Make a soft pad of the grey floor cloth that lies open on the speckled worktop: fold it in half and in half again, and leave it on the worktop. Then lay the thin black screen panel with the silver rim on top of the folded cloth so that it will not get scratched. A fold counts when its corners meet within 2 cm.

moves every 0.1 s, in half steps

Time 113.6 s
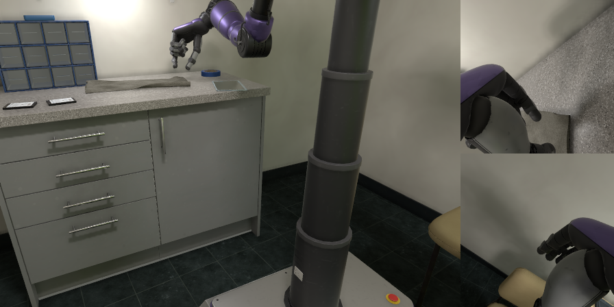C523 R714473561500600500589500546168t526482716i537682718m507683719r478684713l451681680e728446443 L440557691477589461589504455027t526454717i527378719m511424630r483430616l463432604e523522593

L489504506516478501500t500495500i500505500
L488504504518476501500t500499500i500505500
L490506503518474501500t500499500i500502500
L491506505518474501500t501491498i501508498m500500497r500500497l501499498
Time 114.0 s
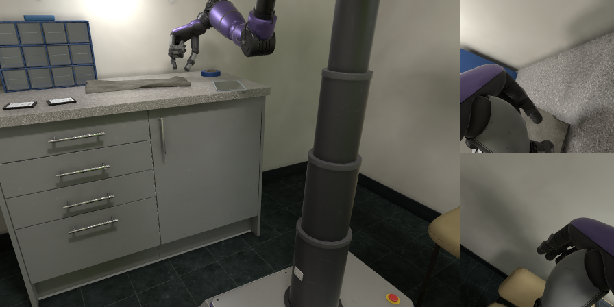C523 R714473561500600500589500546168t526482716i537682718m507683719r478684713l451681680e728446443 L438558693484594470596508475022t526451717i527383719m511424630r483430616l463432604e527520597

L489504506518474501500t500499500i499502500m500500501r499500500l501500500
L489504506518474501500t500493498i500508498m500500497r500499497l501499498
L489506506518472501500t499505501i499499501m500500502r500500502l500500502
L491506505517474502500t500498500i501503500m499500500r501500500l501500500e522490521
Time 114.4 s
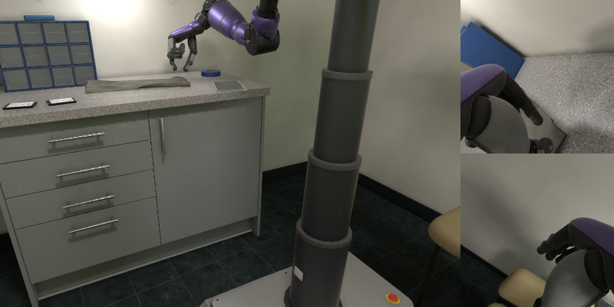C523 R714473561500600500589500546168t526482716i537682718m507683719r478684713l451681680e728446443 L437560696490598482600510497016t526448717i527387719m511424628r483430615l463431603e532519602

L491506505517474502500t500505501i500497501m499500503r500500502l500500502e520492520
L491508505518474501500t500503501
L491512505517474499500l500500501
L492524503516476501500
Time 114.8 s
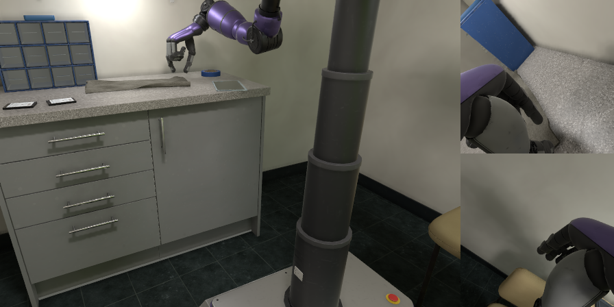C523 R714473561500600500589500546168t526482716i537682718m507683719r478684713l451681680e728446443 L435562697493599493598508517020t526451718i528385719m510424630r483429616l463431604e535517605

L494536502511482501500m499500500
L496542501506490501500
L497536500i501500500
L499520498501500502500i500501500
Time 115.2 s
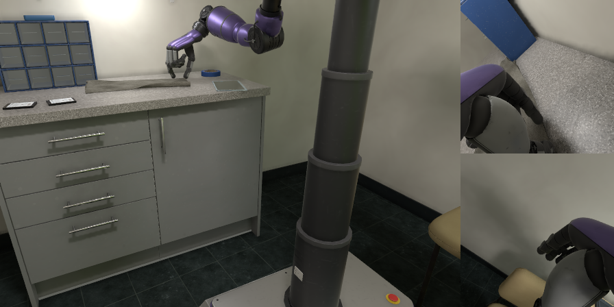C523 R714473561500600500589500546168t526481716i537682718m507683719r478684713l451681680e728446443 L435570698493600498596507526021t526451718i528385719m510424630r483429616l463431605e536517606

Li499500500
Li499500500
Li499500500
Li499500500
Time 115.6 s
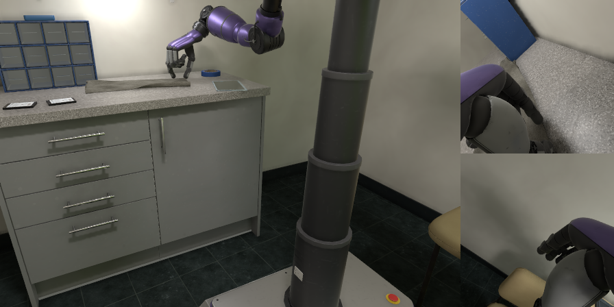C523 R714473561500600500589500546168t526482716i537682718m507683719r478684713l451681680e728446443 L435570698493600499596507526020t526451718i528385720m510424630r483429616l463431605e537517606

L498506497498500497500m501500500
L496506498498500494500t501496500i499503500
L493506498499500496500t500495500i499504500
Li499505500
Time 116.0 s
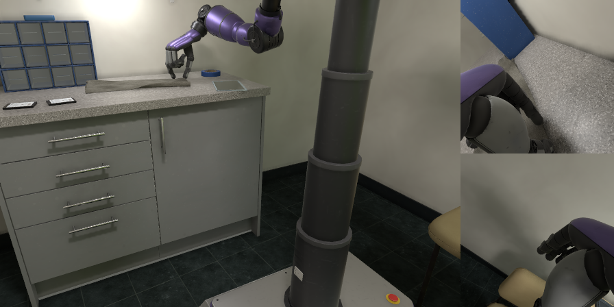C523 R714473561500600500589500546168t526482716i537682718m507683719r478684713l451681680e728446443 L434570698496600498596504526016t526448718i527387720m511424630r483429616l463431605e536516607

L495504496t500495500i500506500
L494506495t500495500i500506500
L494506495i500506500
L495506496t500495500i500507500
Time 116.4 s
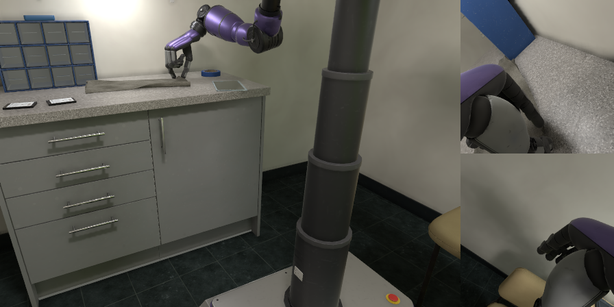C523 R714473561500600500589500546168t526482716i537682718m507683719r478684713l451681680e728446443 L433570698496600498596504526008t526443718i527394720m511424630r483429616l463431605e535516607

L495506496t500495500i501507500
L495506496t500495500i501507500
L495506496t500494499i501508499
L493506498t500494499i501508499
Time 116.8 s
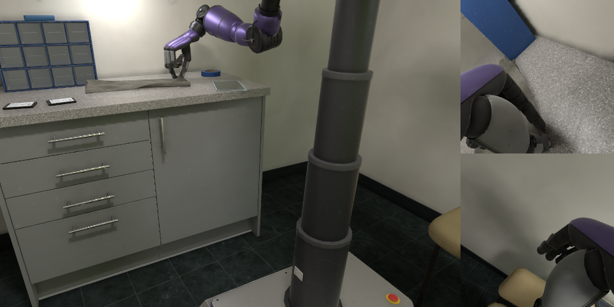C523 R714473561500600500589500546168t526482716i537682718m507683719r478684713l451681680e728446443 L432570698496600498596505527000t526438718i528400720m511424630r483429616l463431605e535516607

L493506498t500495500i501507500
L495504496i501506500
L495504496t500496500i501506499
L495506496t500493499i501506498
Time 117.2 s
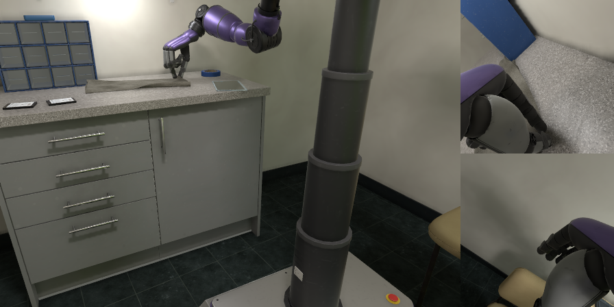C523 R714473561500600500589500546168t526482716i537682718m507683719r478684713l451681680e728446443 L431570697496600498596505527000t526436719i529407720m511424630r483429616l463431605e534516607

L495506496t500493498i501507498m500500499r500500499l500500499
Lt501485495i502515495m500500495r500500495l500499496
Lt502477492i504524491m500501494l501499495
Lt502474491i504525490m500500494r500500495l502499496
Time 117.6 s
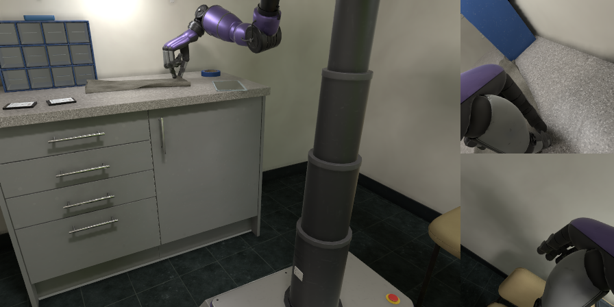C523 R714473561500600500589500546168t526482716i537682718m507683719r478684713l451681680e728446443 L430570697496600498596504527000t526435718i529408720m511425625r483429611l463431600e534516607

Li504525491m500500494r500500495l501499496
Lm501500494r500499495l501499496
Lm501500495r500499495l500499496
Lm500500495r500499495l500499496
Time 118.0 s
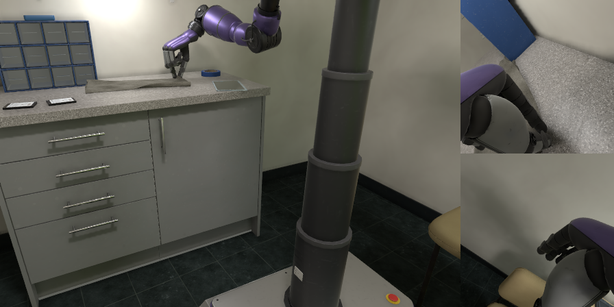C523 R714473561500600500589500546168t526482716i537682718m507683719r478684713l451681680e728446443 L430570697496600498596505527000t526436718i529409720m512424618r483429605l463429595e534516607

L499498498m500500495r499499495l500499496
L498486491500500497500m500500495r499499495l500499496
L498476481t502473491m500499496r499499496l500499496
L498468474m500498497r500498497l500499497
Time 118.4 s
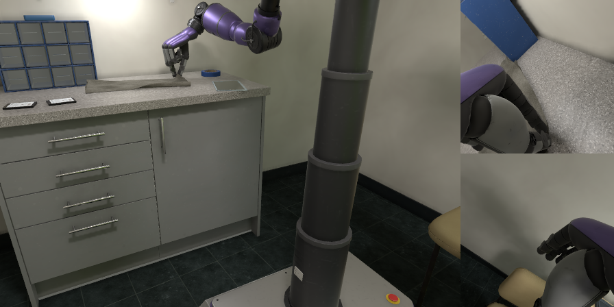C523 R714473561500600500589500546168t526482716i537682718m507683719r478684713l451681680e728446443 L431567695497600499596504526000t526436718i529409720m511424612r483428599l462427590e534516606

L497464470m500498498
L495466468m500498498r499497499
L494472466499500498500
L495476468r499498499
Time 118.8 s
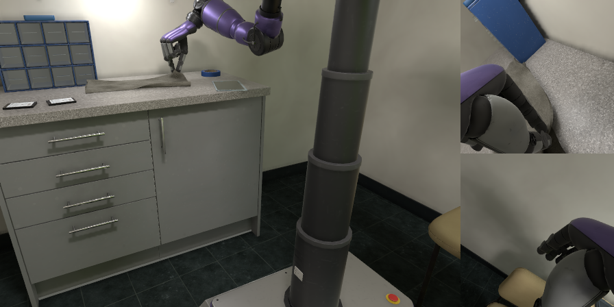C523 R714473561500600500589500546168t526482716i537682718m507683719r478684713l451681680e728446443 L430560689497600500596503526000t526436718i529409720m511421609r482425598l461427589e536518603

L495478471
L497486482
hold
hold
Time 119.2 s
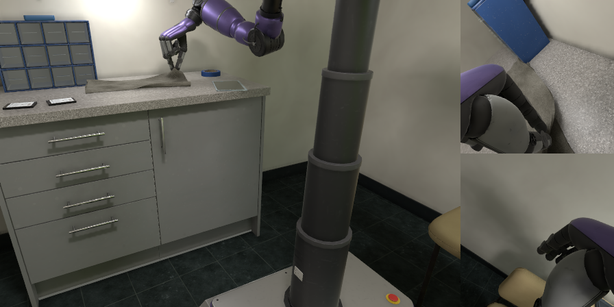C523 R714473561500600500589500546168t526482716i537682718m507683719r478684713l451681680e728446443 L430557685497600500596503526000t526436718i529409720m511421609r482425598l461427589e536519602

hold
hold
hold
hold
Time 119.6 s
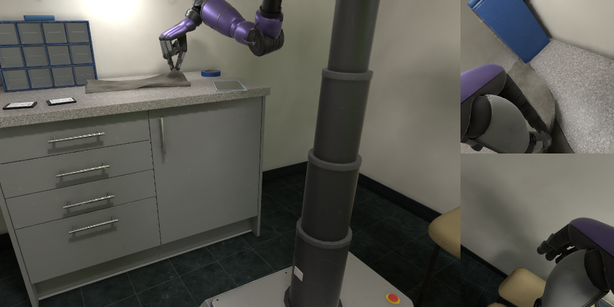C523 R714473561500600500589500546168t526482716i537682718m507683719r478684713l451681680e728446443 L430557685497600499596503526000t526436718i529409720m511421609r482425598l461427589e536519602

L498516494
L497530490
L498538491
L499532496
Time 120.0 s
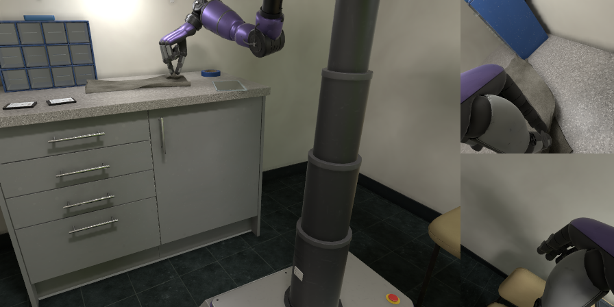C523 R714473561500600500589500546168t526482716i537682718m507683719r478684713l451681680e728446443 L430563684497600499596503526000t526436718i529409720m511421609r482425598l461427589e536520600

L498524504
L497518512500498500500
L496512518
L496510518
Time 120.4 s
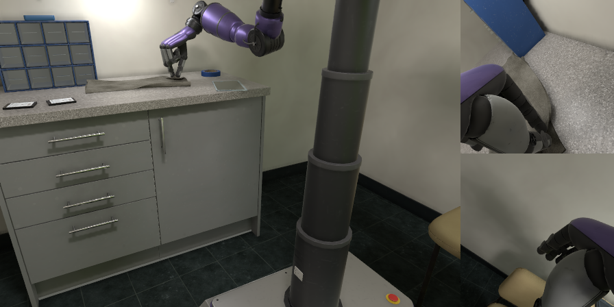C523 R714473561500600500589500546168t526482716i537682718m507683719r478684713l451681680e728446443 L430567687498600498596503527000t526436718i529409720m511421609r482425598l461427589e536519602

L496508518
L495506516
L497504510
Lm500500501
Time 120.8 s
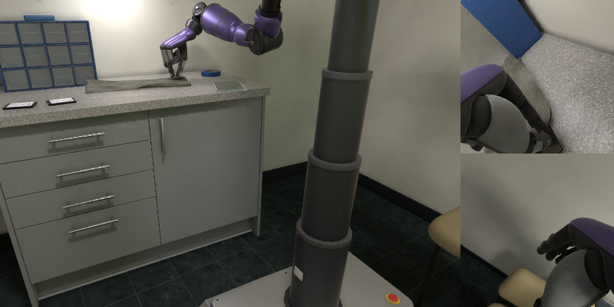C523 R714473561500600500589500546168t526482716i537682718m507683719r478684713l451681680e728446443 L429568690497600498596503527000t526436718i529408720m511421609r482425598l461427589e535518604

L500500500t502483494i503514494m500501503r500501503l501501503
L503500500t501500498i500494499m500502512r500501507l502503509
L504500499t500512499i498481499m500504514r501506512l501502509
L504500499t500516500m499501514r500503512l501503511
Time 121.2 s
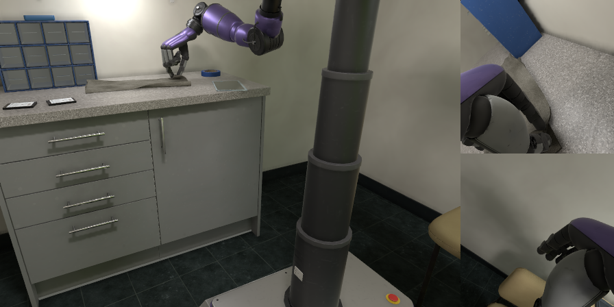C523 R714473561500600500589500546168t526482716i537682718m507683719r478684713l451681680e728446443 L430568690497600499596503527004t526441717i528397719m511425623r483429608l462430598e536518604

L503498500t500514501i497480500m499500509r500502508
L503496500t500505501i498487500m500500504r500500504l501502505
L506496501i498490500m500500502r500500503l501500502
L506498501t500499500i499501500e510502497
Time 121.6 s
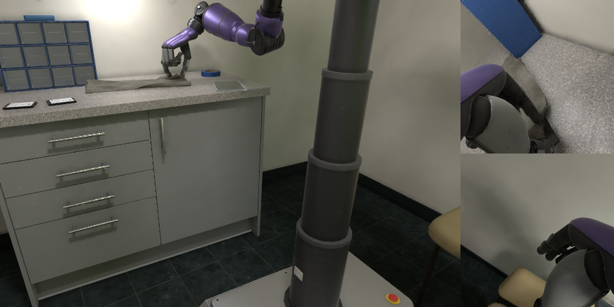C523 R714473561500600500589500546168t526481716i537682718m507683719r478684713l451681680e728446443 L432567691497600499596503527021t526450718i526381719m511424630r483430615l463432604e537518604

L504498502i500505501e509502498
L503494500t500504500i500501501e512498503
L503480500i500499500
L502466499499504498500
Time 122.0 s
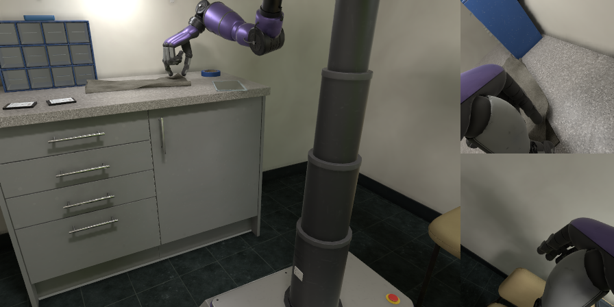C523 R714473561500600500589500546168t526482716i537682718m507683719r478684713l451681680e728446443 L433566691497600499596503527023t526452718i526384720m511424630r483430616l463432604e536518604

L502460496494514499500t500510500i500490500
L502464496490524500500t500517500i500482500
L499476496487528500500t500524500i499476500
L498486494487530500500
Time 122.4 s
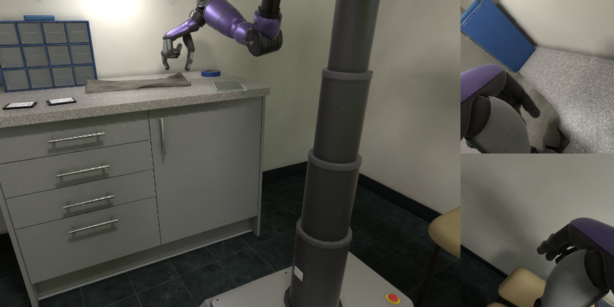C523 R714473561500600500589500546168t526482716i537682718m507683719r478684713l451681680e728446443 L433557690495599491599506508055t526474718i526362720m511424630r483430616l463432604e534519601

L498490494487530500500i500492500
L498490494487530500500
L499490493489530499500
L499490493489530499500
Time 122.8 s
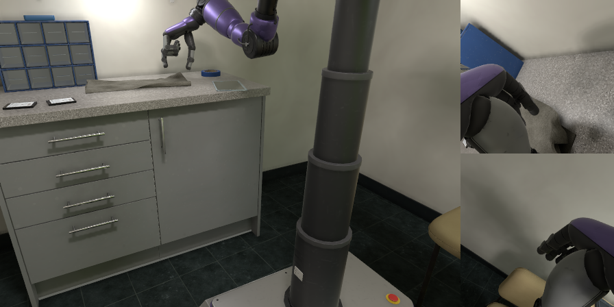C523 R714473561500600500589500546168t526482716i537682718m507683719r478684713l451681680e728446443 L433555688491598482598506483062t526479718i526358720m511424630r483430616l463432604e529521595

L499492496489530499500
L499494496489528499500
L500500497487528500500
L499504498486528498500e481504485
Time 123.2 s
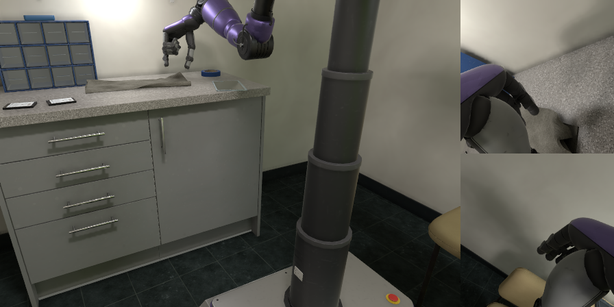C523 R714473561500600500589500546168t526481716i537682718m507683719r478684713l451681680e728446443 L433554687486595474592503461062t526479718i526358720m511424630r483430616l463432604e524523590

L500506500488522497500
L498504501490516497500
L497502500496510498500
hold
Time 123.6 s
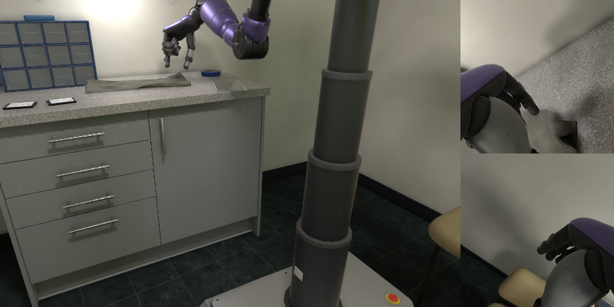C523 R714473561500600500589500546168t526482716i537682718m507683719r478684713l451681680e728446443 L433555687483594469587499450062t526479718i526358720m511424630r483430616l463432604e519523588

L498500497
hold
Lt500492500i500504500
L502500499502508496500t500484500i500512500
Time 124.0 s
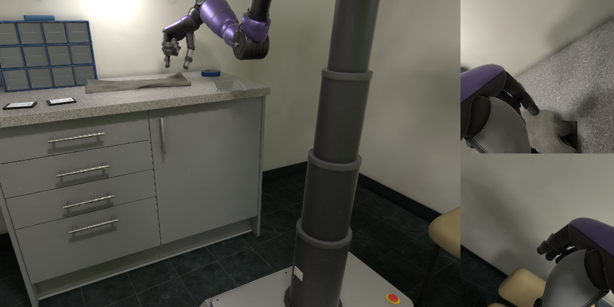C523 R714473561500600500589500546168t526482716i537682718m507683719r478684713l451681680e728446443 L433555687484594470587499451060t526478718i526359720m511424630r483430616l463432604e520523587

L505500496504518492500
L504500495506524488500t500489500i500513500
L504498495509526485500t500497500i500506500
L502498493508526484500t500496499i500507499m500500499r500500498l500500499
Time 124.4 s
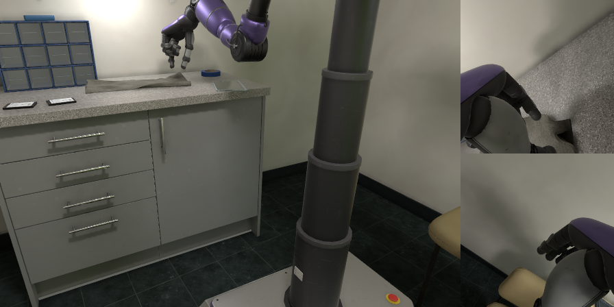C523 R714473561500600500589500546168t526482716i537682718m507683719r478684713l451681680e728446443 L435555687487596477575494434037t526462718i527373720m511424630r483430616l463432604e518524581

L505500494508528484500t500499500m500500501r500500499l500501500
L504500495508528484500t500496499i500505499m500499500l500500499
L504500495508526484500t501488498i501512498m500500496r500499497l501499497
L504498495508526484500t500497500i499500500m500500501r500500501l501500500
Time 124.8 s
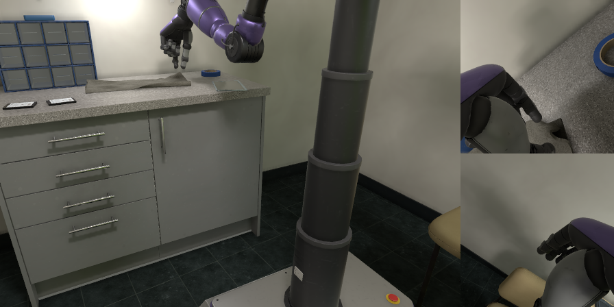C523 R714473561500600500589500546168t526481716i537682718m507683719r478684713l451681680e728446443 L437555687494598483557490419024t527454716i528383718m511424627r483429613l463431602e513525576

L502500496509526485500t500491499i500505499m500500498r500500499l501500499
L502502496508526484500t499504501i499496501m500500503r500500502l500501502
L504506495508524484500l500500501
L502516496507520487500r500500502
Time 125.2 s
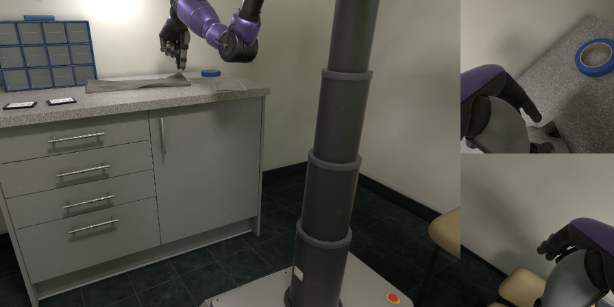C523 R714473561500600500589500546168t526482716i537682718m507683719r478684713l451681680e728446443 L439556687501599489538489408028t526456717i527379719m511424629r483429615l463432604e507524572

L500528497505514491500
L499536498
L499538498502500499500
L499536498
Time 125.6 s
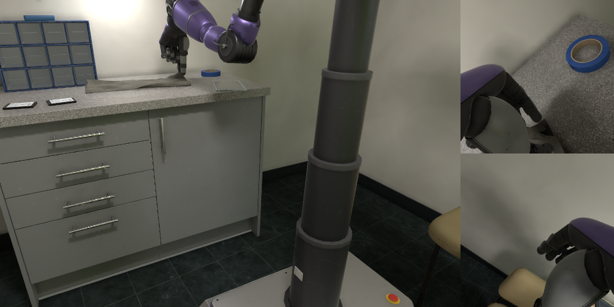C523 R714473561500600500589500546168t526482716i537682718m507683719r478684713l451681680e728446443 L440564686504599490533489406029t526457717i527378719m511424630r483430616l463432604e506524569

L499532498
L497530500
L499528498
L499516498
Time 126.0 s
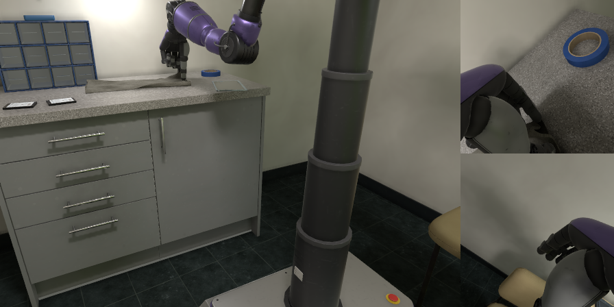C523 R714473561500600500589500546168t526482716i537682718m507683719r478684713l451681680e728446443 L439569687504599490534489406029t526457717i527379719m511424630r483430616l463432604e508525568

hold
hold
Li499500501
L499506498
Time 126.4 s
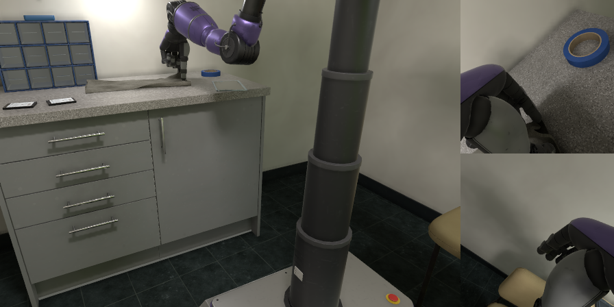C523 R714473561500600500589500546168t526482716i537682718m507683719r478684713l451681680e728446443 L439569687503600491534490406029t526457717i526380719m511424630r483430616l463432604e508525567

L498506497502500499500
L499508496503500500500t500503500i499496500
L499506493
L499506493500500500500t501504500i500494500
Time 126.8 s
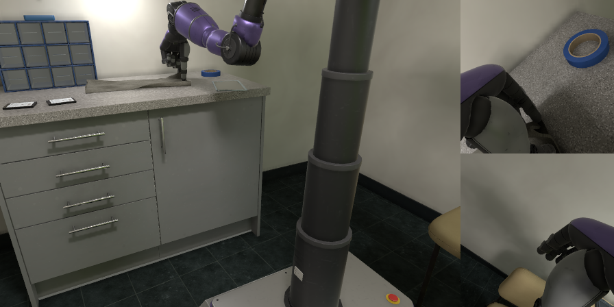C523 R714473561500600500589500546168t526482716i537682718m507683719r478684713l451681680e728446443 L440570686502600493534493406032t526459717i526378719m511424630r483430616l463432604e509526565

L499506493t501505500i500493500
L501506492t501505500i500492500
L501506492t500507501i499491501
L499506493500500500500t500507501i499490501
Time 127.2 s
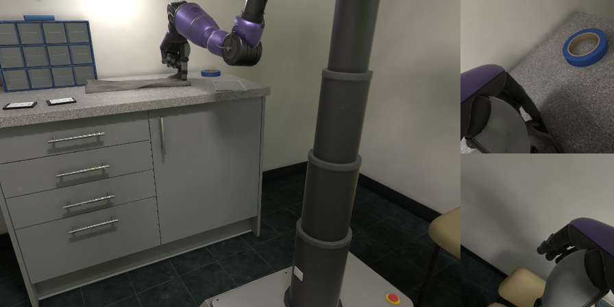C523 R714473561500600500589500546168t526482716i537682718m507683719r478684713l451681680e728446443 L440570685502600494534493406041t526465718i526372719m511424630r483430616l463432604e510526564

L499506493t500507500i500490501
L499506493t500506500
L499506493499500498500t500506499i500490500
L499506493
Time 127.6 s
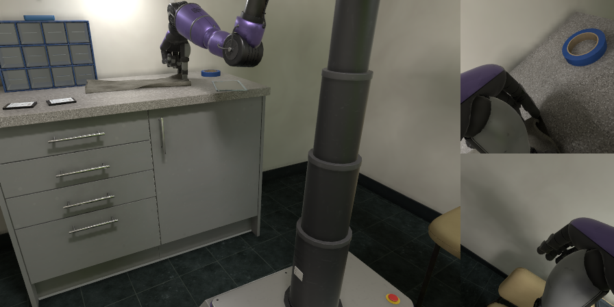C523 R714473561500600500589500546168t526482716i537682718m507683719r478684713l451681680e728446443 L440570684502600495534495406052t527472717i526364719m511424630r483430616l463432604e511527562

L499506493499500498500t500506500i500490500
L499506493t500507500i500491500
L499506493i500492500
L501506494
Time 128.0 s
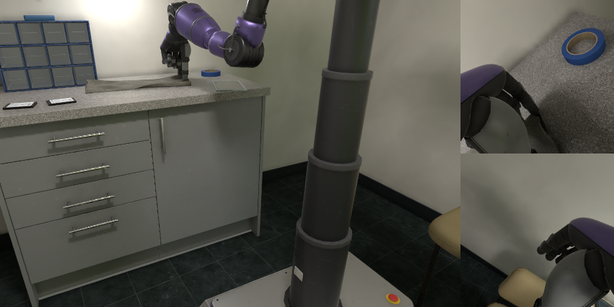C523 R714473561500600500589500546168t526482716i537682718m507683719r478684713l451681680e728446443 L441570683502600495534495406061t526478717i526358719m511424630r483430616l463432604e512527561

Lt500495500i500502500m500500499r500500499
Lt500487500i500511500m500500496r500500496l501499497
Lt501479499i501519499m500501494r500500495l501499495
Lt501478498i502522498m500501494r500500495
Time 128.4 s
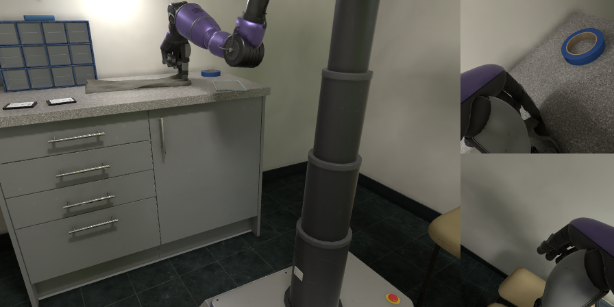C523 R714473561500600500589500546168t526482716i537682718m507683719r478684713l451681680e728446443 L441570683502600495534495406045t526467717i526367719m511424626r483430612l463431601e512527561

L499504496t501486498i502513498m500500494r500500495l501499496
L498504497500500500500t500494500i500505500m500500494r500499495l501499496
Lt500499501m500500495r500499495l501499496
Lt499501501i499499501m500500495r500499495l500499496
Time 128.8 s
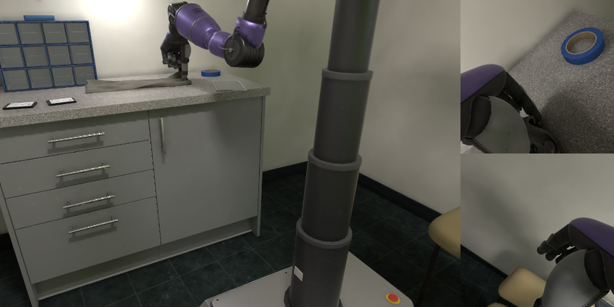C523 R714473561500600500589500546168t526482716i537682718m507683719r478684713l451681680e728446443 L441570682502600495534495406025t527454716i528380718m511425618r483429606l463430596e512527560

Lt499500501i499499501m500499495r499499495l500499496
Lt499501501m500498497r499498497l500499498
L498502497i500498501m500499502r499498501l500500501
L498500497i500499500m500500505r500499504l501501504
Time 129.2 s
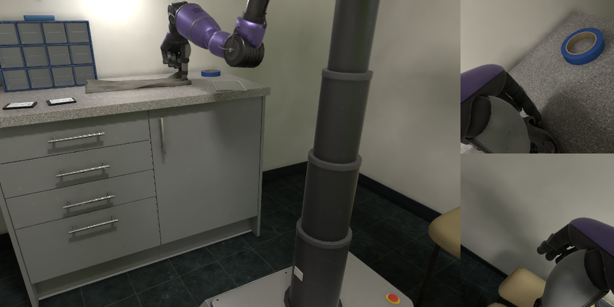C523 R714473561500600500589500546168t526482716i537682718m507683719r478684713l451681680e728446443 L441570682502600495534495406027t526454717i527379719m511423616r483427603l462428594e512527560

L496500498499500498500i500499500m500500506r500500505l501502505
L497500500m500500506r500501505l501502504
L497500500497500500500m500500505r500501504l501501503
Lm500500504r500501503l501501503
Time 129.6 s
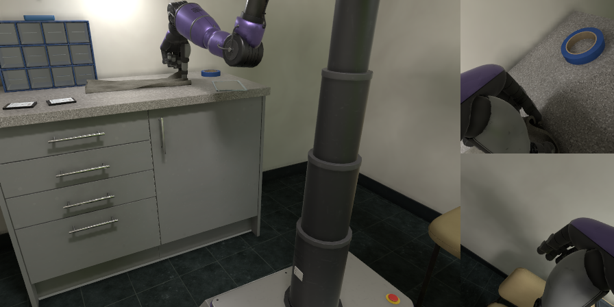C523 R714473561500600500589500546168t526482716i537682718m507683719r478684713l451681680e728446443 L441570682502600494534493406027t526454718i527379719m511424623r483429609l463431599e511527561

L499498498m500500503r500500503
Lm500500503l500500502
Lr500500502
hold
Lm500500501l501500501
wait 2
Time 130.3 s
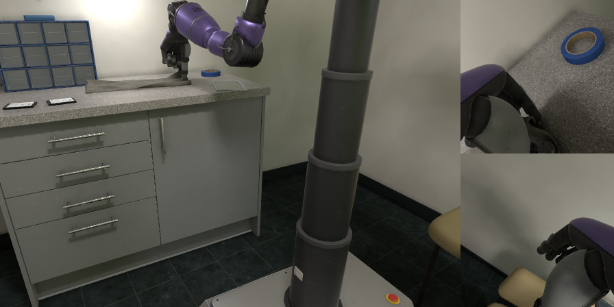C523 R714473561500600500589500546168t526482716i537682718m507683719r478684713l451681680e728446443 L441569682502600494534493406027t526455718i527378719m511424627r483429613l463431602e511527561

hold
Lr500500501
Lm500500501
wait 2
L497482500t500502500i499499501
L497466500500498500500t500509500i499492501m499499501l500500501
L496458501500492500500t500519500i499484500m499499502r500501502l500501502
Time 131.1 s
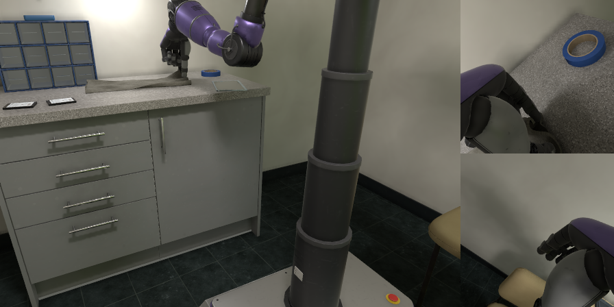C523 R714473561500600500589500546168t526482716i537682718m507683719r478684713l451681680e728446443 L441567682502600494534493406029t526456718i527377719m511424627r483429613l463431602e511527562

L494464502500486500500t500522500i500482500m500500503
L491470507501478502500m500500502
L487478510501472502500
L489482511502468503500
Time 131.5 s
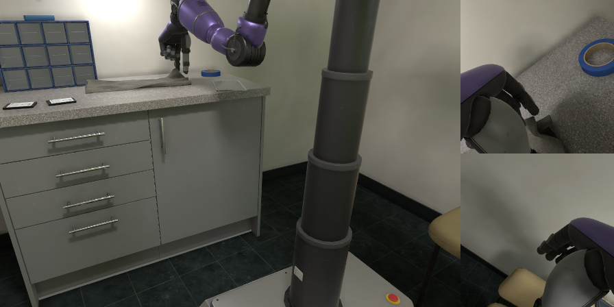C523 R714473561500600500589500546168t526482716i537682718m507683719r478684713l451681680e728446443 L439559684503600496550495413062t526479718i526358720m511424630r483430615l463432604e515527566

L490482510502468503500i500499500e557502542
L490484510501468504500
L487484510501468504500
L489484511501468504500
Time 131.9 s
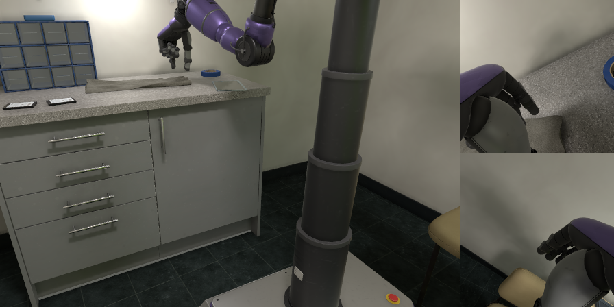C523 R714473561500600500589500546168t526482716i537682718m507683719r478684713l451681680e728446443 L437556686502600499571498429063t526480718i526357720m511424630r483430615l463432604e524527574

L490482510502470506500
L492484509501474504500
L492490506500480503500
L495496504498490504500
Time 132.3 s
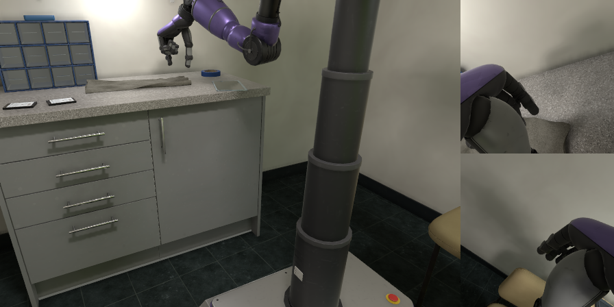C523 R714473561500600500589500546168t526482716i537682718m507683719r478684713l451681680e728446443 L436552688501600501583500444063t526480718i526357720m511424630r483430615l463432604e531526582

hold
hold
hold
L500502503492500503500
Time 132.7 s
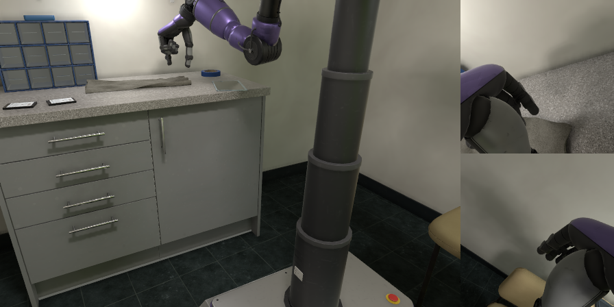C523 R714473561500600500589500546168t526482716i537682718m507683719r478684713l451681680e728446443 L435552688499600500584501446063t526480718i526357720m511424630r483430615l463432604e531526582

L501506507483498508500
L501510512477498513500
L504514512474498515500
L506514511472498516500
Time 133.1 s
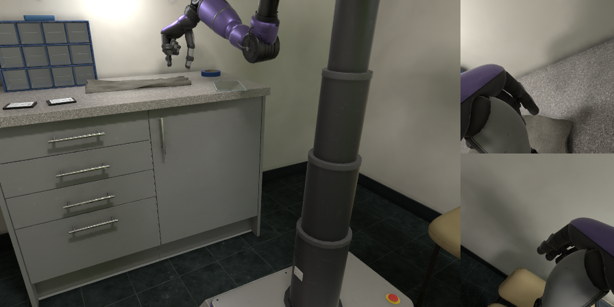C523 R714473561500600500589500546168t526482716i537682718m507683719r478684713l451681680e728446443 L435554689492599487585500448063t526480718i526357720m511424630r483430615l463432604e529524586

L503510510471498515500
L503512510473498514500
L503512510475500514500
L503512508479500512500
